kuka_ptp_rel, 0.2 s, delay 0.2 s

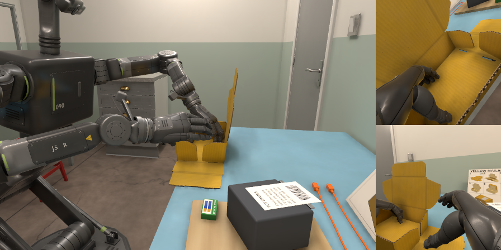R joints 69 51 -64 108 62 -18 51, 572 -65 123, 18 78 -60, 85 18 49, 93, tips 15 -7 124, 21 101 125, 4 100 125, -13 101 122, -28 100 105. L joints 110 50 -112 110 59 -49 65, 548 170 17, 0 -10 -99, -98 19 -2, 85, tips 14 5 124, 21 -96 126, 4 -94 124, -13 -97 121, -27 -96 107. Torso joints 181. Base. Camera 797 -708 356, -32 90 -29, 94 34 0

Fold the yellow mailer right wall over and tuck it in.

R: PTP_REL {A1 -11.29, A2 0.32, A3 8.26, A4 -0.14, A5 -3.12, A6 6.71, A7 2.56}
R: GRIP(96.0)
R: SET_thumb({thumb_x -0.1, thumb_y -3.0, thumb_z -1.1})
R: SET_index({index_x 0.1, index_y 2.2, index_z -1.2})
R: SET_middle({middle_x 0.0, middle_y 2.4, middle_z 0.0})
R: SET_ring({ring_x 0.0, ring_y 2.8, ring_z 0.0})
R: SET_little({little_x 0.3, little_y 1.0, little_z -0.5})
L: GRIP(82.4)
